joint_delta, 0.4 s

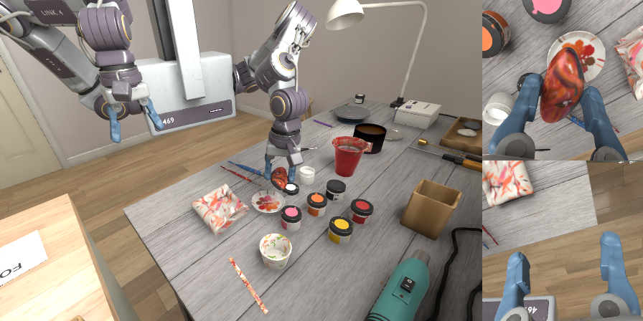R joints 162 30 54 115 73 -57 -28, 301 -179 240, 0 0 -100, 20 -98 0, 72. L joints 129 9 48 90 52 -42 -47, 415 96 93, -5 -6 -100, -60 -80 8, 39. Torso joints 404. Base. Camera 786 -179 419, -77 36 -52, 46 89 -6

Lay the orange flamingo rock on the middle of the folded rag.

R499500501499499500501500 L501500499499501499499492 B466402500
